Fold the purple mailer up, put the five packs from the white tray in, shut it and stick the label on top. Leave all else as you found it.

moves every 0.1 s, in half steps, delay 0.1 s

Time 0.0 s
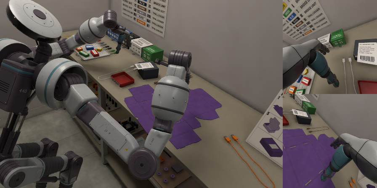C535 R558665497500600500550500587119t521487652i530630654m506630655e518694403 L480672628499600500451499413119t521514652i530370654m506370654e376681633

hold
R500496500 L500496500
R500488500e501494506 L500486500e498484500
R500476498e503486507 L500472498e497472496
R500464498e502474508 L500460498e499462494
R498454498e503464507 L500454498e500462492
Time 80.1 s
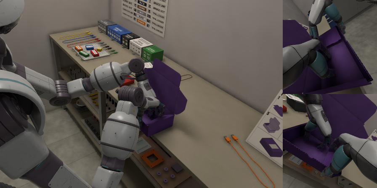C535 R525696473508600506577490563098t522499654i529614655m506619654e474711364 L520706503500600501433499575051t521478653i529407654m506408654e403690509

R509548496490490512500t500502500 L497542507
R510548490495492505500t499500500i500502500m499499500 L495542507
R515534481t499499500i500502500m499500500 L494542509
R520518476t499498500i500502500 L494542509
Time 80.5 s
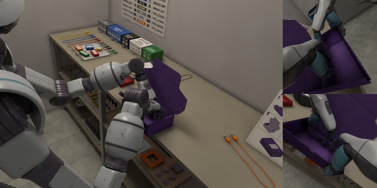C535 R525703472501600500573500569094t522501654i529614655m507616654e475710363 L519706503500600501433500575050t522477653i530405654m506408654e403690509

R522504475i500502500m499500500 L496542509
R520498478t500499500m499500500 L496542509
R522494477m498500500 L496542509
R524494475i500502499m497500500
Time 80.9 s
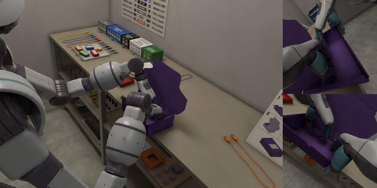C535 R527704467500600500571500570098t521499654i530617655m509618654e475710359 L519706504500600500433500575048t522474653i530402655m506408654e402690510

R524492477m497499500
R503506507500500500500i500501500 L504504501500500500500t499501500i500507499
R499508515m495497500
Rm495498500
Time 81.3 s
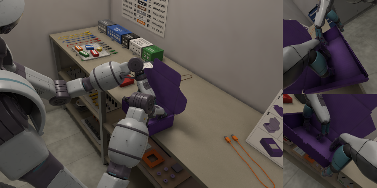C535 R529703465499600500570501571100t521498654i530618654m509619654e477710357 L519706504500600500433500575047t522473653i530403655m506408654e402690510

Rt500499500m498500500
Rt500499499
R501502496500502500500m501501500 L498510500t500505501i500499501
R507496484500504500500 L493528503502502502500t500506501m500499500
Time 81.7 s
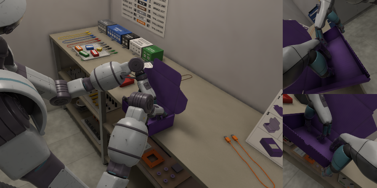C535 R528703466500600500571500571100t521498654i530618655m505618654e476710358 L519706504500600500434500575045t521473652i530408654m506408654e402690510

R509492474500506500500 L488542502503504504500t500507501
R508494478 L486544503
Rm497497500 L491544504t500509501
Rm497497500 L493544505503500506500
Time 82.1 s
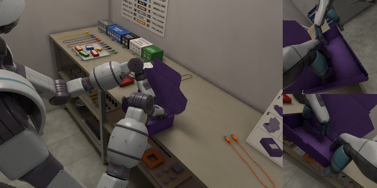C535 R528702463499600500571501570102t521497653i530618655m510621655e476710356 L519706504501600500435500576045t520472652i529405654m506407654e402690510

Rm496496500 Lt502512502
Rm496496500 Lt502513502i501503500
R508494498m495495500 Lt502514502
R506486499m494495500 Lt502515502
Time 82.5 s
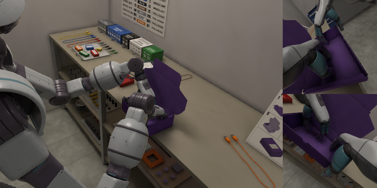C535 R528702463499600500571501571102t521497653i530618655m511621655e476710356 L519706504501600500434500576046t520472652i529405654m506407654e402690510

R502474502498506500500m494494500 Lt503515502i501503501
R501464506493506505500m493494499 Lt503516502i501503501
R506460509486506513500m493494499 Lt503516502
R512460510478504523500m493495499 Lt503516501
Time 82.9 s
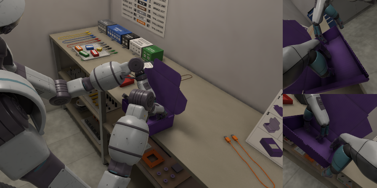C535 R528698463497600497571504570101t521497653i530618655m508619655e479708359 L519706504500600501435500576047t521474653i529407654m506407654e402689510

R525466513478504523500
R537470521483504516500m494497500 Lt503515501
R539480523
R536486519m495502500
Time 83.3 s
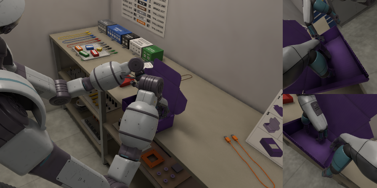C535 R529691466483597484569523569098t521497653i530618655m505613654e488701373 L519706504500600501434500576051t522478653i529407655m506407654e402689510

R527496511m496504500
Rm497505499
Rm497507499 Lt501511500i502503500
Rm497508499 Lt501510500
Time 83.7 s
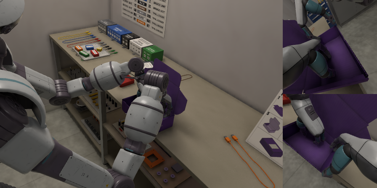C535 R533689468482597483569524568097t521497653i530618655m504612655e490699377 L519706504500600501434499575053t522480654i529406655m506407654e402689510

Rm497508500 Lt501509500
R510504500m498508500 Lt500507500i502504500
R508508500498502498500
R508514498500500498500m498507500 Lt500505500
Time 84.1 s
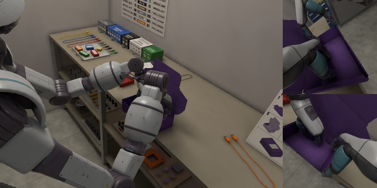C535 R533689468483597484569524568100t522497653i530618655m505617654e490699377 L519706504500600501434500575055t522482653i530406654m506407654e402690510

R506522499 Lt500504501
R506528499502500498500 Lt499502501
R504532501503502495500m498501500 Li501505501
R504530501503502495500m499499500 Lt499501501
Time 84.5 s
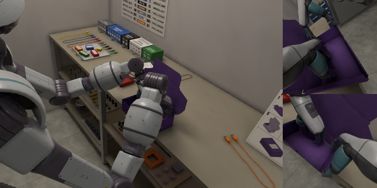C535 R533692468484598484569522569103t522497653i530618655m505623654e489700374 L519706504500600501434499575055t522482653i530406654m506407654e402690510

R504530501t500503501m499498500 Lt499500500
R506532501502502498500m500497500 Lt499500500i502506500
Rt500506502m500496500 Lt499500500
Rt500509502 Lt499499500
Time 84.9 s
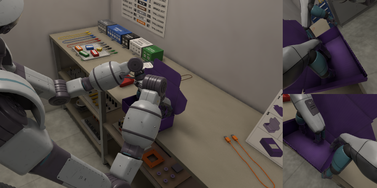C535 R533694468485598485569521569108t521492652i530618655m505622654e488701373 L518706504501600500434500575054t522481654i529405655m506407654e402690510

Rt500511502m500496500 Lt499498500
Rt500512502 Li502507499
Rt500514503 Lt499497500i502508499
R503520504505500495500t500515503m500496501 Lt499496500
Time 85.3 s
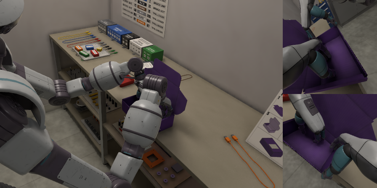C535 R533694468484597484569522569107t521491652i530618655m506620654e489700374 L518706504500600500434500575054t522480654i530405655m506407654e402690510

R500512508t500516503 Lt499496500
R493498518t500516503e497504496 Lt499495500i501508500
R487480529t502516502e522486496
R489448529t503515502m500501500e538470507 Lt499494499i501508500
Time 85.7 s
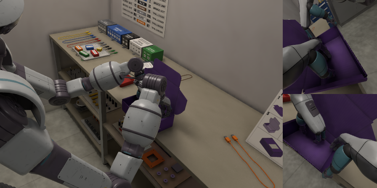C535 R532693469484598484569522569101t519495653i530618655m506616655e489700375 L518706504500600501434499575054t521481654i530406654m506407654e402690510

R497416517t501500500m500502500e543460522 Lt499493499
R501398506t500492499e547452532 Lt499493499
R504396501t500490499e574432512 Lt499492499
R510406478t500493499e597414465 L496536503
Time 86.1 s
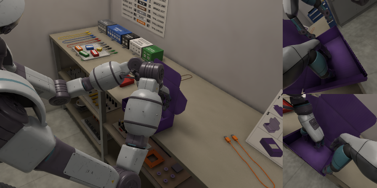C535 R530678472487598487570519569092t521505655i530618655m506618655e497693379 L518706504500600500434500575053t521480653i531406655m506407654e402690510

R520422447t500496499e601410423 L496524503t499491499
R526440415e588416387 L497520507i500509499
R529454399e574420365 L496520513i500509499
R530462390e562414347 L498520533t500498500
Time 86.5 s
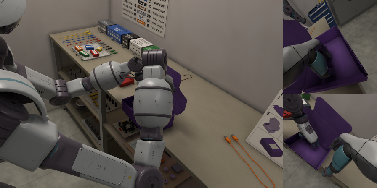C535 R533661463488598486570518569099t521498653i530618655m506618655e516676366 L519706504500600500434500575046t521473652i531406655m506407654e402690510

R530468390e550406338 L501520557t500500501i499508499
R536478391e532408337 L503520579t500502501
R543490394502500502500e504436353 L505520589t500504501
R552504398504498499500e482466365 L508520594t498507501i499503500
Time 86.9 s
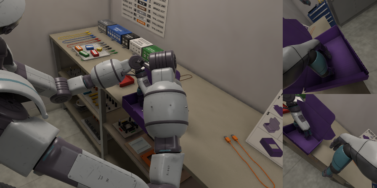C535 R538653441488598487570518569100t521498653i530618655m506618655e526658336 L519706513500600500435500576040t522469653i531411654m506407654e403687513

R560516401504498499500 L508520596t498508501i498501500
R566524402504498497500 L507520598t497509501i498499500
R568526401506498497500e451490385 L507520597t497510501i499497501m500500501
R566526402505498495500e446488390 L506520593t497510501i499496501
